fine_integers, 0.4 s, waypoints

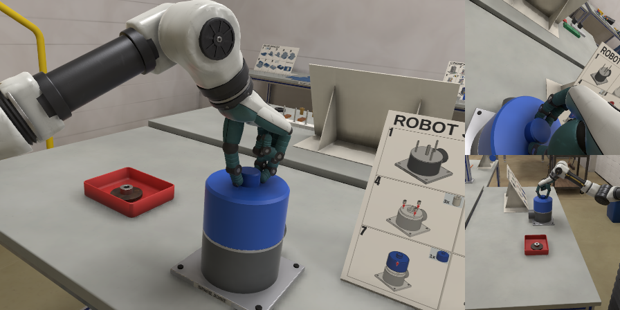R 518 -627 177, 1 -1 -100, 97 -26 1, 27, tips 15 26 124, 24 70 125, 6 68 125, -11 43 56, -22 42 51. Base. Camera 80 -902 387, 77 54 -33, 60 -80 8
51782,-62690,17670,24852,19019,30,2727,1493,2650,12412,2362,7000,12538,566,6754,12476,-1052,4282,5598,-2173,4199,5118,0,0,0

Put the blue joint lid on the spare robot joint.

51750,-62742,17001,24905,19099,93,1291,1792,5350,11411,2164,5417,12114,533,5559,11964,-978,4313,5647,-2152,4184,5157,-3,-8,-6
